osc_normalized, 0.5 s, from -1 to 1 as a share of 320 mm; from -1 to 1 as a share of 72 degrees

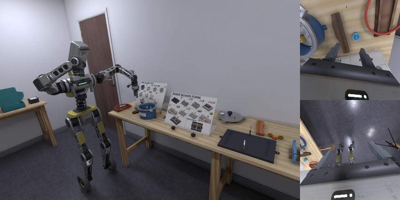R 499 -199 437, 0 0 -100, 0 -100 0, 110. L 275 501 171, 0 0 -100, -89 45 0, 62. Base. Camera 1510 -685 699, -62 71 -33, 77 63 -9

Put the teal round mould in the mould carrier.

[0.000, 0.000, 0.000, 0.000, 0.000, 0.000, -1.00, -0.088, 0.025, -0.131, 0.001, -0.002, 0.138, -0.13, 0.000, 0.000, 0.000]
